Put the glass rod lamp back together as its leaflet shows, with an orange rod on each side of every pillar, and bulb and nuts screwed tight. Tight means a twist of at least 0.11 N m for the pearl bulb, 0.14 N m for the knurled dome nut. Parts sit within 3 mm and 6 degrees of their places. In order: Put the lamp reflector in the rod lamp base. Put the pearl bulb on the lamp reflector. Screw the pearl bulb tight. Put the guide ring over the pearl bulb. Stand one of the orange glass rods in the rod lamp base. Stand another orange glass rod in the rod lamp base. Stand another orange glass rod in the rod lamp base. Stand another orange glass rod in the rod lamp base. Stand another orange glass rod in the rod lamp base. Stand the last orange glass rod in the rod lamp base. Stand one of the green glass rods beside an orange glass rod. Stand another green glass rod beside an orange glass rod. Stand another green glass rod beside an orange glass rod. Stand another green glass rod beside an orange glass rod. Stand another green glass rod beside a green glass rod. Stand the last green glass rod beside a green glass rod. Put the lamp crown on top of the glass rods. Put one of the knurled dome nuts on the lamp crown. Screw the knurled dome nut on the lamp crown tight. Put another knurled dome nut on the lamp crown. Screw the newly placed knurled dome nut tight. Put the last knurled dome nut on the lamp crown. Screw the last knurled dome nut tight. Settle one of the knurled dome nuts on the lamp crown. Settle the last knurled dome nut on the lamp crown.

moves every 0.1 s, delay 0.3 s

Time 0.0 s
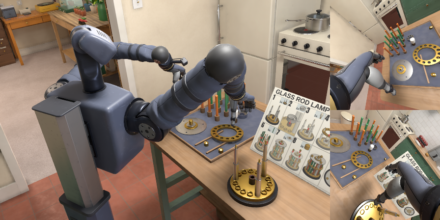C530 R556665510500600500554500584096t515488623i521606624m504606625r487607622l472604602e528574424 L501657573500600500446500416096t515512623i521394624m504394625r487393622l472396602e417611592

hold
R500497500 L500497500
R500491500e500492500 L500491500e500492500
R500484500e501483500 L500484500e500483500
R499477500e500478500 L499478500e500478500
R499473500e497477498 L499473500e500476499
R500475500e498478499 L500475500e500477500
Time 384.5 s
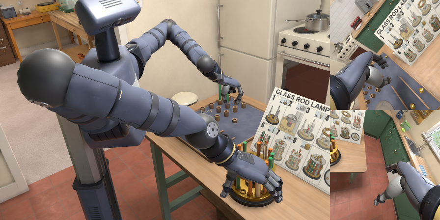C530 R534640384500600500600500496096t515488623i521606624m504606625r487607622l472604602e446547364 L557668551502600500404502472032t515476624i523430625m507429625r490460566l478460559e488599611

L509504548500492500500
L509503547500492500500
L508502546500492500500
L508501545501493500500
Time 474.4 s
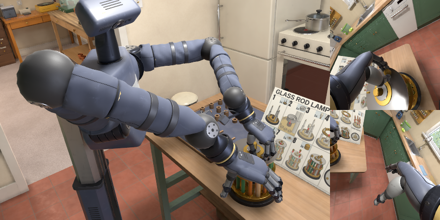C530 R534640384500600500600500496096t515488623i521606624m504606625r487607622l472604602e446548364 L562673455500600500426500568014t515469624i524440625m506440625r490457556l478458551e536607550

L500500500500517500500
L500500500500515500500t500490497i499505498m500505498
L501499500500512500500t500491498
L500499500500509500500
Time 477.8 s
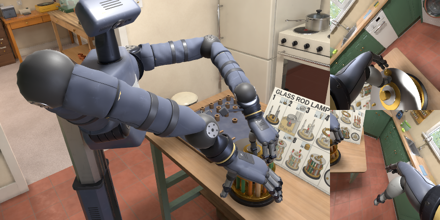C530 R534640384500600500600500496096t515488623i521606624m504606625r487607622l472604602e446548364 L562673455499600500454500589030t515476625i524432625m506431626r490460566l479461559e535605552

L500500500500482500500
L500500500500482500500
L500500500500482500500
L499500500500482500500
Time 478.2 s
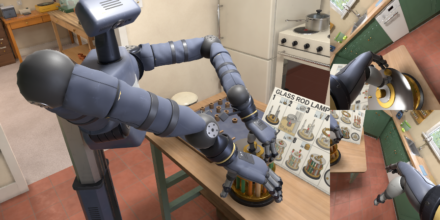C530 R534640384500600500600500496096t515488623i521606624m504606625r487607622l472604602e446548364 L562673455500600500430500572030t515476625i524432625m506431626r490460566l479461559e535606550

L499500500500483500500
L500500500500483500500
L499500500501482500500
L500500500501482499500
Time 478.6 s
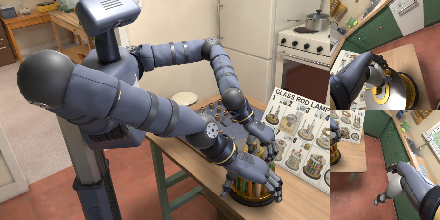C530 R534640384500600500600500496096t515488623i521606624m504606625r487607622l472604602e446548364 L562673455500600499413500550030t515476625i524432625m506431626r490460566l479461559e536607546

L500500500500483499500
L500500500500482500500
L500500500500482501500
L500500500500483500500
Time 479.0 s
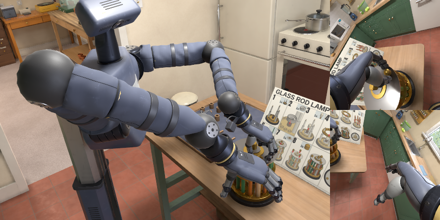C530 R534640384500600500600500496096t515488623i521606624m504606625r487607622l472604602e446548364 L562673455500600500403501525030t515476625i524432625m506431626r490460566l479461559e537608540

L499500501501483500500
L499500500501482500500
L500500500500482500500
L500500500500482500500
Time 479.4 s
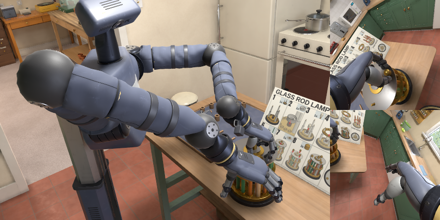C530 R534640384500600500600500496096t515488623i521606624m504606625r487607622l472604602e446548364 L562674455500600499400500502030t515476625i524432625m506431626r490460566l479461559e537609535

L500500500500483500500e497510485
Re500500500 L500500500500483500500
L500500501500482500500
L500500501501482500500
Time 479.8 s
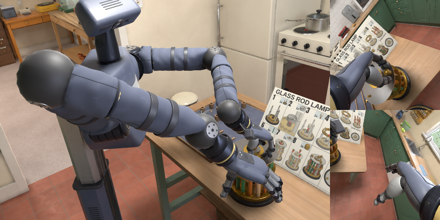C530 R534640384500600500600500496096t515488623i521606624m504606625r487607622l472604602e446548364 L562674455500600500403500475030t515476625i524432625m506431626r490460566l479461559e536611528

L501499500501483500500
L500500500500483500500
L500500500500482500500
L499500500500483500500
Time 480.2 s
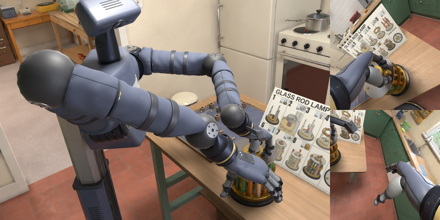C530 R534640384500600500600500496096t515488623i521606624m504606625r487607622l472604602e446548364 L562673455500600500413500450030t515476625i524432625m506431626r490460566l479461559e535615522

L499500500500484500500
L499500501500485500500
L500500500500487500500
L500500500500490500500
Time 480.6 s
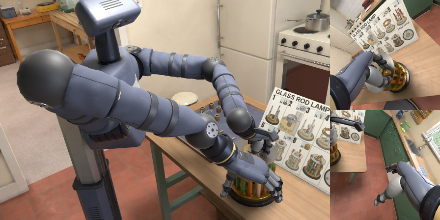C530 R534640384500600500600500496096t515488623i521606624m504606625r487607622l472604602e446548364 L562673455500600500432500427030t515476625i524432625m506431626r490460566l479461559e533617515

L500500500500494500500e497505495
L500500501500496500500
hold
hold
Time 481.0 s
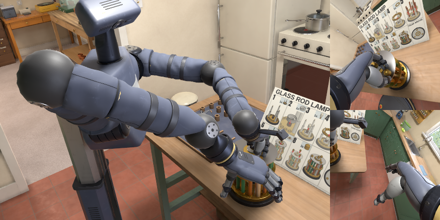C530 R534640384500600500600500496096t515488623i521606624m504606625r487607622l472604602e446548364 L562673455500600500446500416030t515476625i524432625m506431626r490460566l479461559e532618511

hold
Lt500495500i500504500m500505500
Lt500494500i500505500m500506500
Lt500494500i500505500
Lt500495500i500505500m500506500
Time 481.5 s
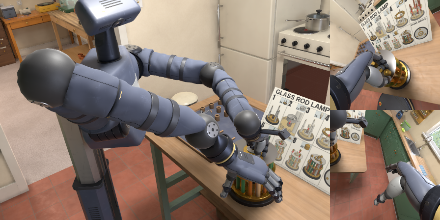C530 R534640384500600500600500496096t515488623i521606624m504606625r487607622l472604602e446547364 L562674455500600500448500415030t515476625i524432625m506431626r490460566l479461559e532619511

Lt500500499i500505500m500506500
Li500505500m500506500
Li500506500m500501499
Lt500490498i499503499m500503498r500500499
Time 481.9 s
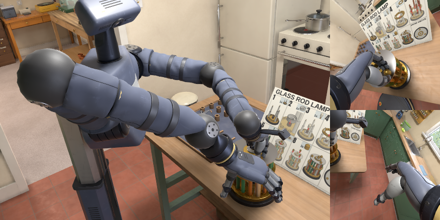C530 R534640384500600500600500496096t515488623i521606624m504606625r487607622l472604602e446547364 L562674455500600500448500415019t515471625i524437625m506437626r490460566l479461559e532619511

Lt501481496i499504498m500506497r500500497l500499498
Lt502478494i499505497m499508496l501500497
Lt502484496i499505498m499507497r500500497l501499497
Li499506498r500500497l501499497
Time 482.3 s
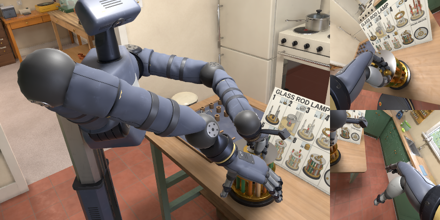C530 R534640384500600500600500496096t515488623i521606624m504606625r487607622l472604602e446547364 L562674455500600500448500415016t515472624i524441626m506440625r490460566l479461559e532619511

hold
Lt501485495r500500497l500500498
Lt501483495i498507498m500508497r500500497l500500498
Lt502481494i498508497m500509496l500500498
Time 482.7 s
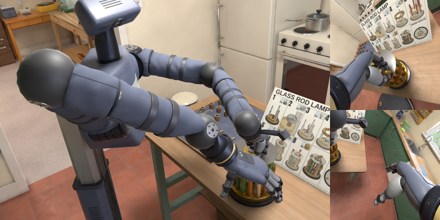C530 R534640384500600500600500496096t515488623i521606624m504606625r487607622l472604602e446547364 L561674455500600500448500415014t515469624i524440625m506441625r490460562l479460556e531619511

L501499501500502500500t502480493i498509497r500499497l500499498
L501499501500505500500l500499498
L500499501500508500500
L501499501500510500500r500499499l500499499
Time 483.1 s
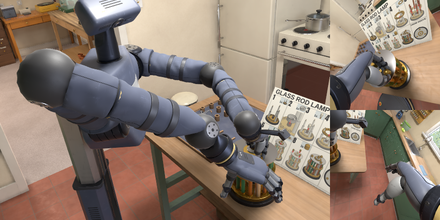C530 R534640384500600500600500496096t515488623i521606624m504606625r487607622l472604602e446547364 L562674455500600500447500415013t515469624i523441625m506441625r490460558l479460553e532619511

L501500501500510500500
L501500501500510499500
L500500501500509500500r500499499
L500500500500508500500
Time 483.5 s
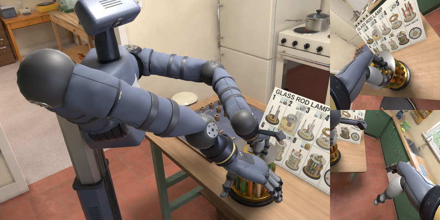C530 R534640384500600500600500496096t515488623i521606624m504606625r487607622l472604602e446547364 L562674455500600500436500423013t516469624i523441625m506441625r490458557l478458551e533618514

L500500500500509500500
L500500500500512500500t500483495i499508497m500507497r499499499
L500500501500514500500t499486496i499506498m500506498
L500500500500516500500
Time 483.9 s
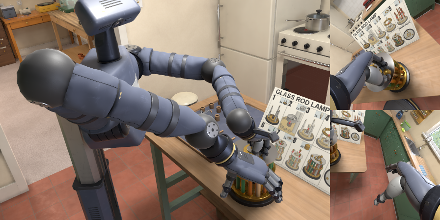C530 R534640384500600500600500496096t515488623i521606624m504606625r487607622l472604602e446547364 L561674455500600500426500433013t516469624i523441625m506441625r490458556l478458551e534616517

L500500500500517500500
L500501500499517500500
L500501500499517500500e503499516
L500500500500517500500t500485495m500507497
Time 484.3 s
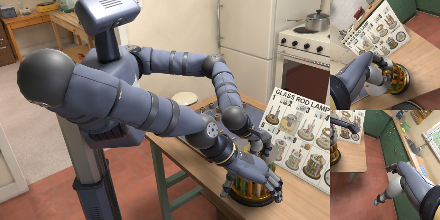C530 R534640384500600500600500496096t515488623i521606624m504606625r487607622l472604602e446547364 L562674455500600501414500449014t515469624i524440625m506440625r490457556l478458551e535615521

L500501500500517500500t501483495i499508497m500508497
L500501500500517500500t501482494m500508496
L500500500500517500500t501481494i499509497m499509496
L501500500500517501500t501480494i498509497
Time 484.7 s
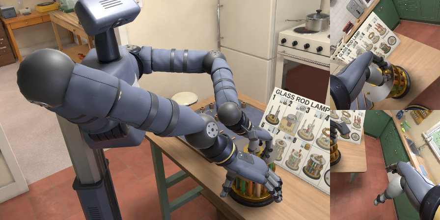C530 R534640384500600500600500496096t515488623i521606624m504606625r487607622l472604602e446548364 L562674455500600500403500476013t515469624i524441625m506441625r490457556l478458551e536613529

L501500500500517501500t501480493
L501500500499517500500
L500501501499517500500
L500501500500517500500t501482494i498508497m501507497
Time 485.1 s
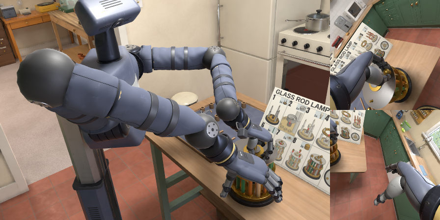C530 R534640384500600500600500496096t515488623i521606624m504606625r487607622l472604602e446548364 L562674455500600500400500502013t515469624i524441625m505441625r490457556l478458551e536611535

L500501500500516500500t501481493i498509496m501508496
L500501500500516500500
L500501500500517500500
L500500500499517500500t501481494
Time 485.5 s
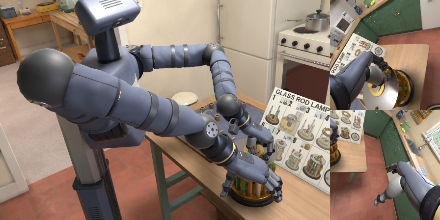C530 R534640384500600500600500496096t515488623i521606624m504606625r487607622l472604602e446548364 L562674455500600500403500524013t515468624i523441625m506441625r490457556l478458551e536610540

L500500500499517500500
L500500500500517500500
L500500500500517500500
L500500500500517500500t500484495i499508498m499508498
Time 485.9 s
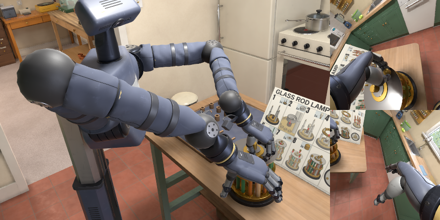C530 R534640384500600500600500496096t515488623i521606624m504606625r487607622l472604602e446548364 L562674455500600500414501550013t515468624i523440625m507440625r490457556l478458551e536609547

L500500500500517500500t500487496i499506498m499506498e499501509
L500500500500517501500
L500501500500517501500t500486496i499507498
L500501500500517500500t501485495i498508497m500507497
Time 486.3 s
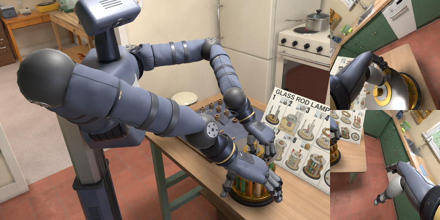C530 R534640384500600500600500496096t515488623i521606624m504606625r487607622l472604602e446548364 L562674455501600500430500571013t515469624i524440625m506441625r490457556l478458551e535608551

L500500500499516500500t501484495m500508497
L500500500499515500500t501483495i498509497
L500500500500513500500
L500500499500511500500
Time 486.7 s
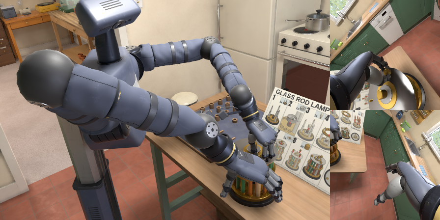C530 R534640384500600500600500496096t515488623i521606624m504606625r487607622l472604602e446548364 L562674455500600500450500586013t515469624i523440625m506441625r490457556l478458551e535607553

L500500499500508500500
L500500500500505500500
Lt501481494
L500501500500501500500
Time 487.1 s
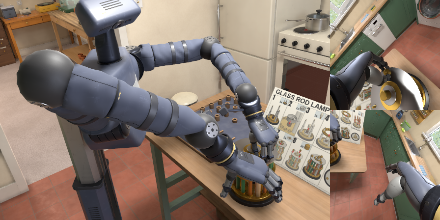C530 R534640384500600500600500496096t515488623i521606624m504606625r487607622l472604602e446548365 L562674455500600500465500594013t515469624i524441625m506441625r490457556l478458551e535607553

hold
Lt501480493
hold
hold
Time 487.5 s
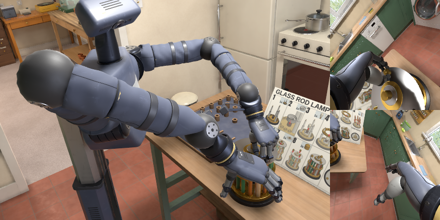C530 R534640384500600500600500496096t515488623i521606624m504606625r487607622l472604602e446548364 L562674455500600500467500594013t515469624i524441625m506441625r490457556l478458551e535608553

Lt500490497i499505498m500504498
Lt500501500i500501500m500501500
Lt500502500i500499500m500499500
Lt500503500i500497500m500497500
Lt500503500i500496500m500496500
L500500500t500506500i500492500m500491500r500501502l500501501
Lt500504500r501503503l500500503
Lt500502500r500501505l500501503
Lm501499500r500501504l501502506
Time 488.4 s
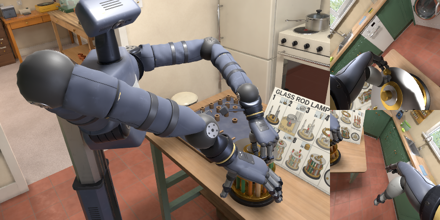C530 R534640384500600500600500496096t515488623i521606624m504606625r487607622l472604602e446548364 L562674455500600500467500594022t515474624i524436625m506436625r490457556l478458551e535608553

Lr500499505
Lr500501505l500500503
Lr500501504l500500502
Lr500501503
